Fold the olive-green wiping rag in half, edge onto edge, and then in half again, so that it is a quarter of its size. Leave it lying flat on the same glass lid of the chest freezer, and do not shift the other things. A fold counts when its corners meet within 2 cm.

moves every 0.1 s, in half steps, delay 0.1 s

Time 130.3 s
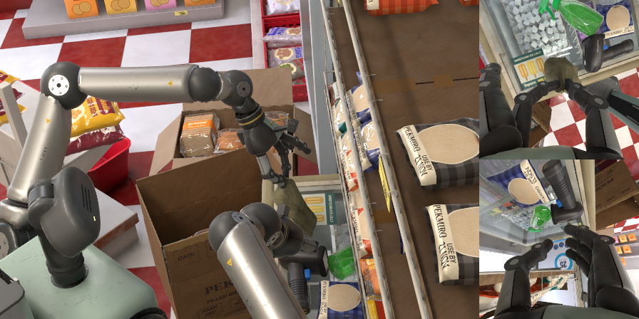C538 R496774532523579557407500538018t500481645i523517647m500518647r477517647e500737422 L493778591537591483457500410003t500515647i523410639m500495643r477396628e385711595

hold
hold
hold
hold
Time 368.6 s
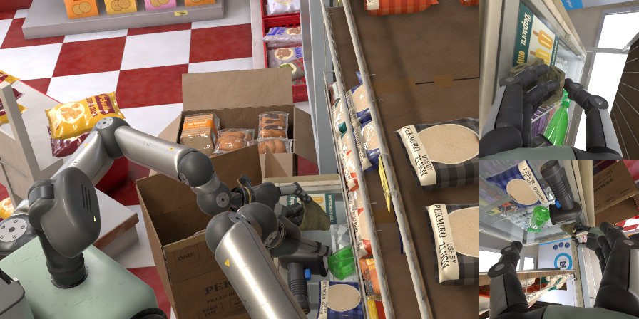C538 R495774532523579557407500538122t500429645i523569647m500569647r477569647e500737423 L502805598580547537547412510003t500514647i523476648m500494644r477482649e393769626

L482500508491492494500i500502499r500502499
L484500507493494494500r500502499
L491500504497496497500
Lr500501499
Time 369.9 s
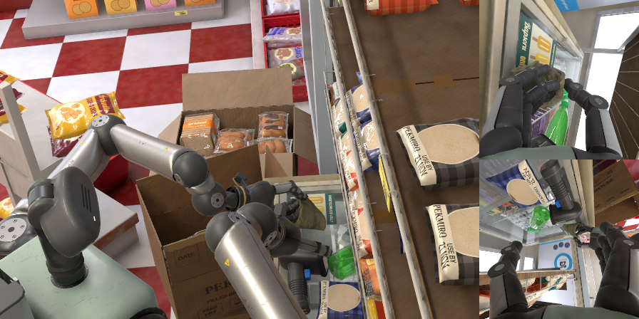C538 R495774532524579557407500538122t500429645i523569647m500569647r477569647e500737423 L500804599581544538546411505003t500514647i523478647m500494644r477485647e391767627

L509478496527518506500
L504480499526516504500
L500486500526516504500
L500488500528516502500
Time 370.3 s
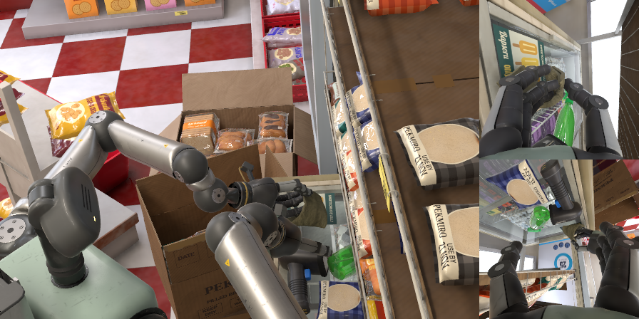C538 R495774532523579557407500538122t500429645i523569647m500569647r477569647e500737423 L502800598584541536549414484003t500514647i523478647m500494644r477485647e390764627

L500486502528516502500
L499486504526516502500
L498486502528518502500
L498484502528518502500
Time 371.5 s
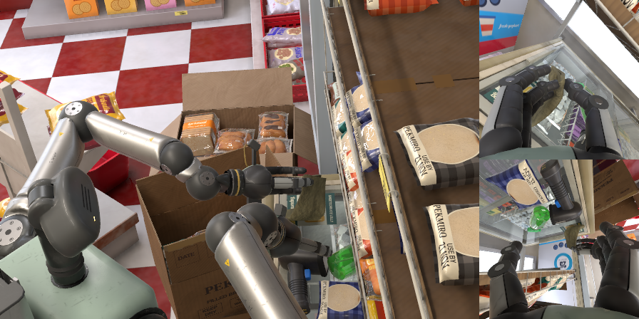C538 R495774532523579557407500538122t500429645i523569647m500569647r477569647e500737423 L503791600593528525536449422003t500514647i523478647m500494643r477485647e376759631

L494476511528516496500
L491474514528518494500
L491474514528518496500
L490474516528516496500
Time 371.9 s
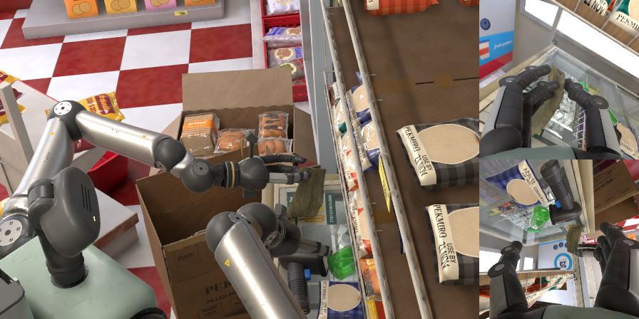C538 R495774532523579557407500538122t500429645i523569647m500569647r477569647e500737423 L502786603596521518524468408003t500514647i523478647m500494643r477485647e369759633

L491474514526516493500e469496503
L491476514526516495500e471494502
L493476513524514495500e475500503
L494486507515510497500e485504503
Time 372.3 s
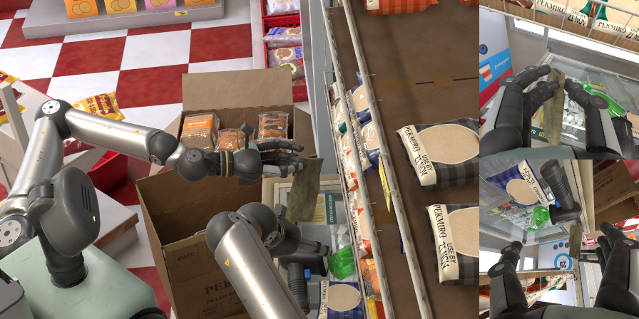C538 R495774532524579557407500538122t500429645i523569647m500569647r477569647e500737423 L501780606598515510512487402003t500514647i523478647m500494643r477485647e362758634

hold
L498498500
hold
L498498500
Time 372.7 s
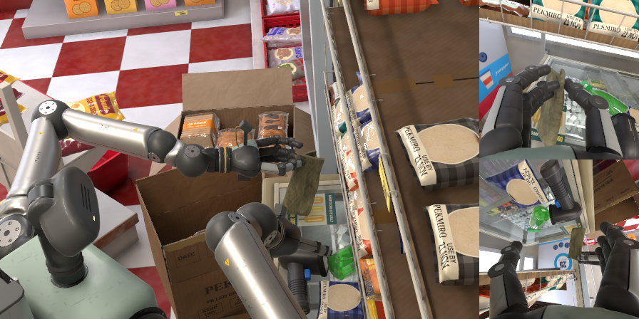C538 R495774532524579557407500538122t500429645i523569647m500569647r477569647e501737423 L500779606599514508509491401003t500514647i523478647m500494643r477485647e360758634

hold
Li500496499r500496499
Li500492501
Lr500492502
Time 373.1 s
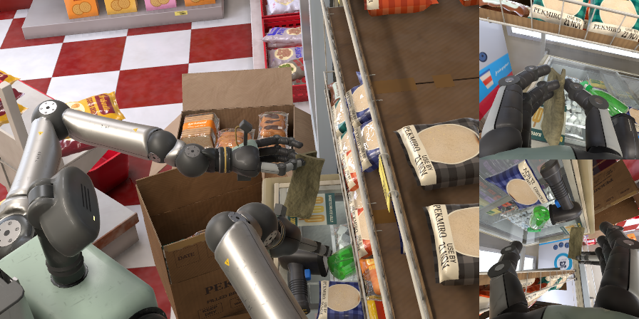C538 R495774532524579557407500538122t500429645i523569647m500569647r477569647e501737423 L500779606599514508509491401003t500514647i523477647m500494643r477484646e359758634

Li500492501r500492502
Li500492501r500492502
Li500492501r500492501
Li500492500r500492501
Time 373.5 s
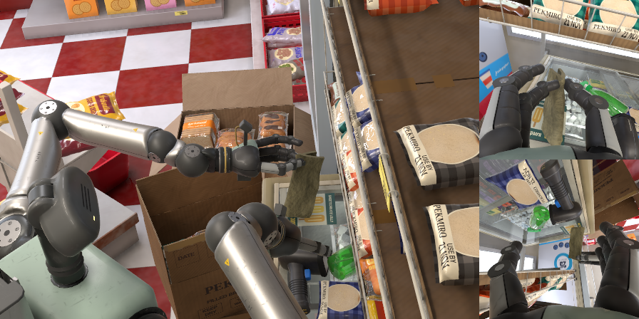C538 R495774532524579557407500538122t500429645i523569647m500569647r477569647e501737423 L500779606599514508509491401003t500514647i523467648m500494643r477475648e360758634

Li500492500r500492501
Li500492500r500492501
Li500492500r500492501
Li500492500r500492500
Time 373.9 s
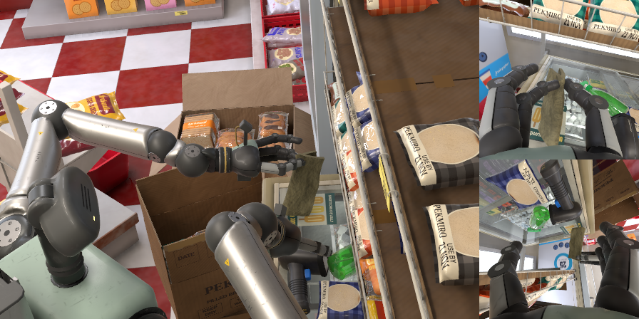C538 R495774532524579557407500538122t500429645i523569647m500569647r477569647e501737423 L500779606599514508509491401003t500514647i523458649m500494643r477466649e360758634

Li500492499r500492500
Li500492499r500492500
Li500492499r500492500
Li500492499r500492500
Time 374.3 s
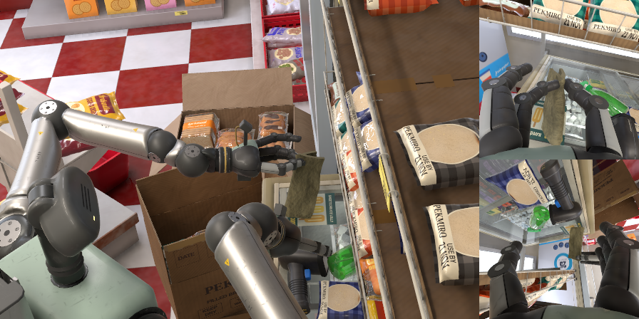C538 R495774532524579557407500538122t500429645i523569647m500569647r477569647e501737423 L500779606599514508509491401003t500514647i523451648m500494643r477458650e360758634

Li500492499r500492499
Li500492498r500492499
Li500492498r500492499
Li500492498r500492499
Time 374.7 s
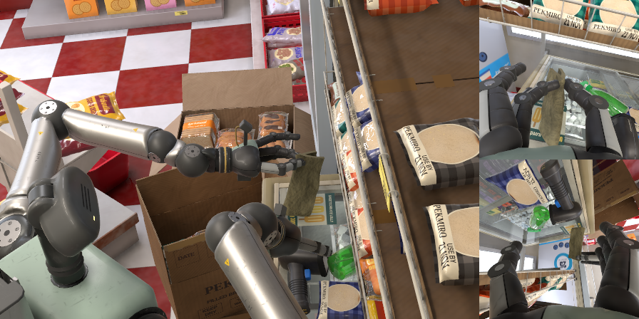C538 R495774532524579557407500538122t500429645i523569647m500569647r477569647e501737423 L500779606599514508509491401003t500514647i523441646m500494643r477448649e360758634

Li500492498r500492499
Li500492497r500492498
Li500493498r500492498
Lr500492498
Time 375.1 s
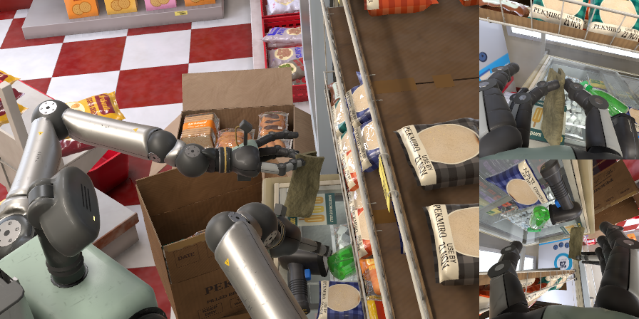C538 R495774532524579557407500538122t500429645i523569647m500569647r477569647e501737423 L500779606599514508509491401003t500514647i523432644m500494643r477439648e360758634

Li500497499r500492497
Li500497499r500492497
Lr500492497
Li500498500r500492497
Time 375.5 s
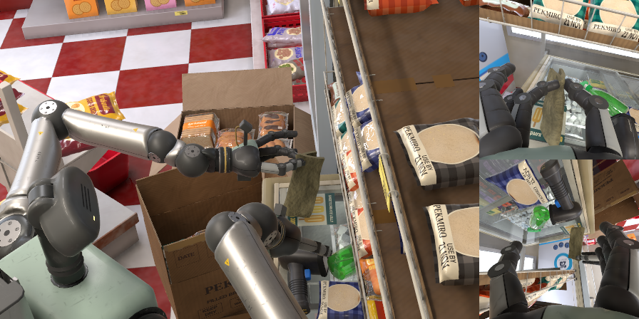C538 R495774532524579557407500538122t500429645i523569647m500569647r477569647e501737423 L500779606599514508509491401003t500514647i523427643m500494643r477430645e360758634

Lr500492497
Li500498500r500492497
Li500498500
Li500498500r500495498
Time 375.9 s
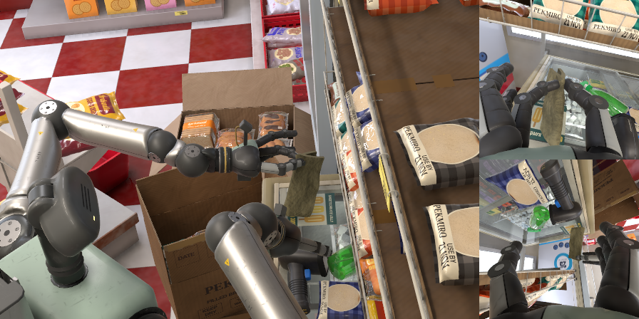C538 R495774532524579557407500538122t500429645i523569647m500569647r477569647e501737423 L500779606599514508509491401003t500514647i523425643m500494643r477421642e360758634

Li500498499r500496498
Li500497499
Lr500497499
Li500498500
Li500498500
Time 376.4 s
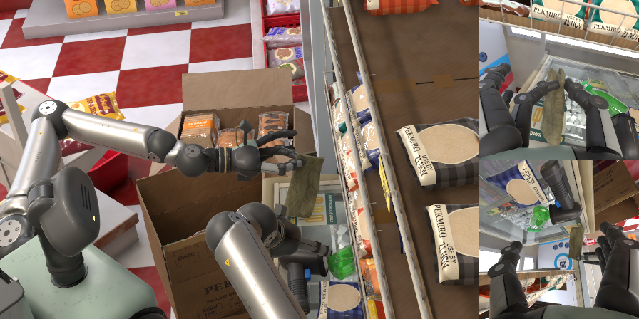C538 R495774532524579557407500538122t500429645i523569647m500569647r477569647e501737423 L500779606599514508509491401003t500514647i523422642m500494643r477417640e360758634

Lr500498499
Li500498499r500498499
L498498502i500497499
L493496513502504498500
L488492526505508497500
L483490541505512497500i500498499r500499499
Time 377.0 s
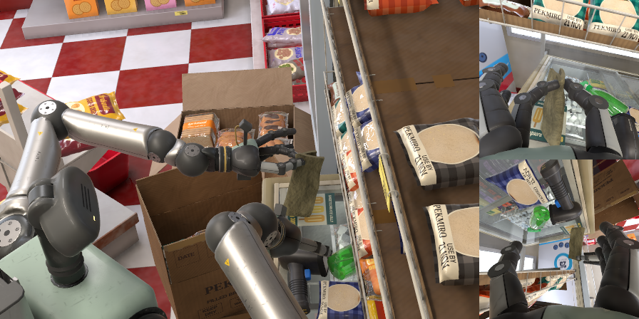C538 R495774532523579557407500538122t500429645i523569647m500569647r477569647e501737423 L500779607599513507508492401003t500515647i523417641m500494643r477414638e358759634

L480488553507516495500
L478488561508518493500r500499500
L478488561508518493500
L480490563505518495500i500499500
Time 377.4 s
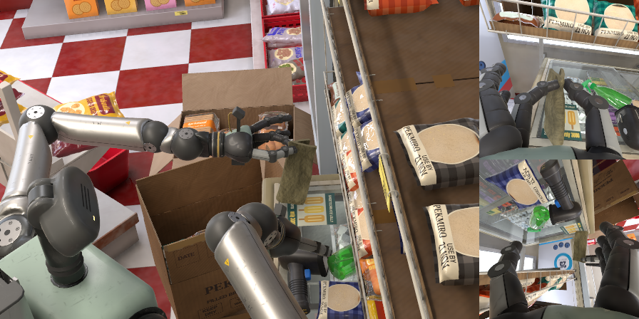C538 R495774532524579557407500538122t500429645i523569647m500569647r477569647e501737423 L496777618599510497497496400003t500515647i523416640m500494643r477413638e350762635

L482494562502520498500r500499500
L484498564502520498500r500498499
L486498564500520498500i500498499
L486500564500520500500r500498499
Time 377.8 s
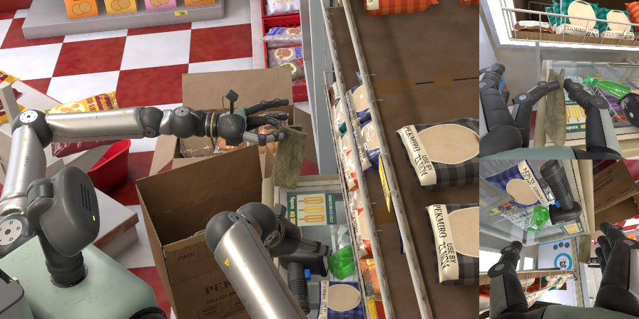C538 R495774532524579557407500538122t500429645i523569647m500569647r477569647e501737423 L492776632598508483482500402002t500515647i523415640m500495643r477411638e345765635

L486500563500520500500
L489502561500520500500e533498501
L491510558500522500500i500499500r500498499e545496500
L495522552500520500500e555506502
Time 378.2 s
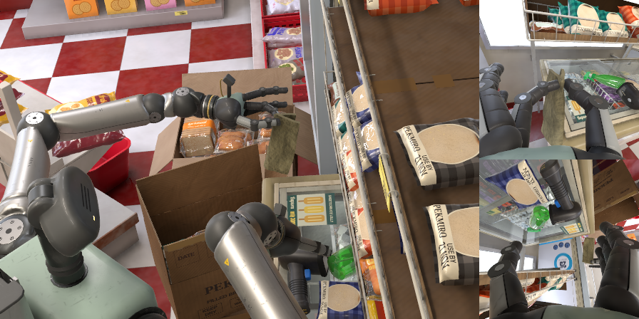C538 R495774532524579557407500538122t500429645i523569647m500569647r477569647e500737423 L490776646594508468468499405002t500515647i523413639m500495643r477409637e349766636

L496536548500520500500i500499500e563524502
L497546540500520498500i500498499r500498499e574540500
L499554533500520500500e579554495
L500560518500516500500i500498499e569560493
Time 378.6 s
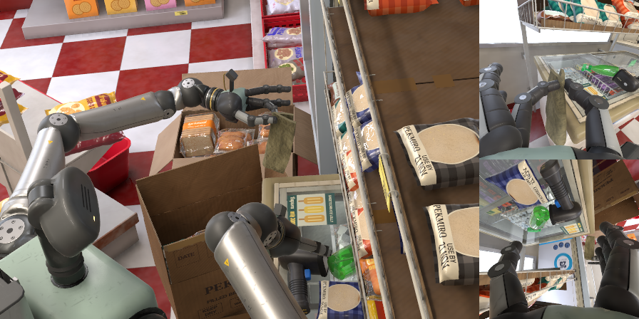C538 R495774532524579557407500538122t500429645i523569647m500569647r477569647e500737423 L489784656588508454453500412002t500515647i523412639m500495642r477408636e362770636

L500560508500510500500i500498499r500498499e557558490
L498558500502506500500e543548491
L499554496502506500500i500498499e535546489
L499542496500504500500r500498499e532542486
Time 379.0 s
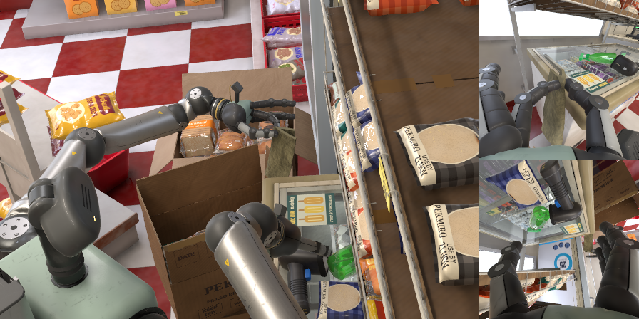C538 R495774532524579557407500538122t500429645i523569647m500569647r477569647e500737423 L489797659583510446446500416002t500515647i523410638m500496642r477405635e374781634

L498530498i500498499
L498514498500502500500r500498499
Li500498499r500498498
hold
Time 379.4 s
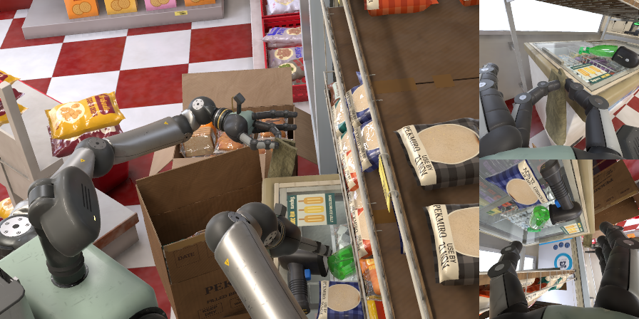C538 R495774532524579557407500538122t500429645i523569647m500569647r477569647e500737423 L489804659582510444444500417002t500515647i523407636m500496642r477403633e378787633

Lr500498499
Lr500499500
hold
L497498497r500500499
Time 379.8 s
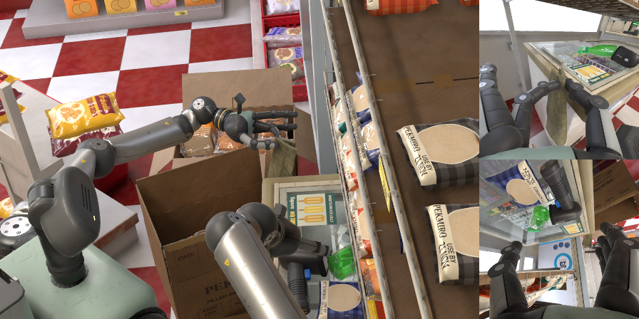C538 R495774532524579557407500538122t500429645i523569647m500569647r477569647e500737423 L489804659582510444443500418002t500515647i523406636m500496642r477400631e378787632

L497498495r500498498
Lr500499499
hold
Lr500501501
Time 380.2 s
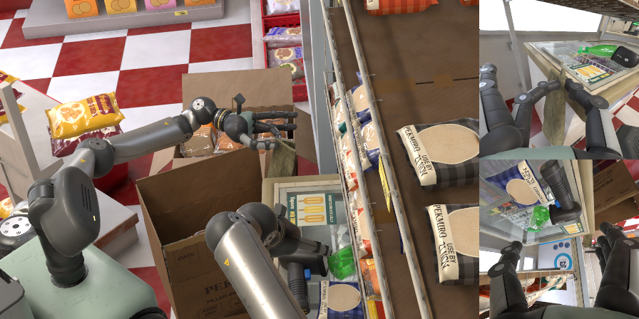C538 R495774532524579557407500538122t500429645i523569647m500569647r477569647e500737423 L489804659582510444443500418002t500515647i523406636m500496642r477400631e378787633

hold
hold
hold
hold
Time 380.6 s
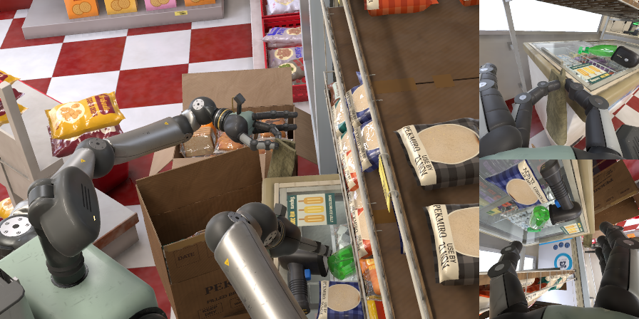C538 R495774532524579557407500538122t500429645i523569647m500569647r477569647e500737423 L489804659582510444443500418002t500515647i523406636m500496642r477400632e378787633

hold
L503502486
L508506475502500502500
L514508466
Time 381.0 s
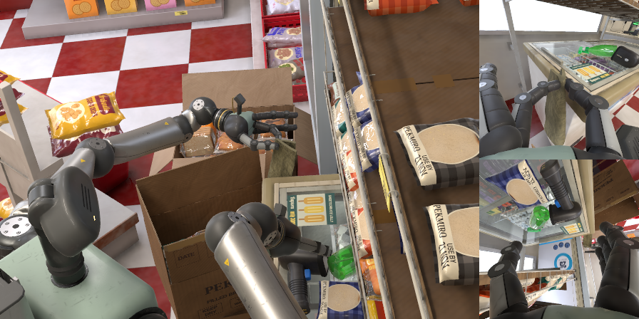C538 R495774532524579557407500538122t500429645i523569647m500569647r477569647e500737423 L489805658582510444443500418002t500515647i523406636m500496642r477400632e378787633

L516508463
L521506462502496500500
L523504462503494503500
L524500464504492501500
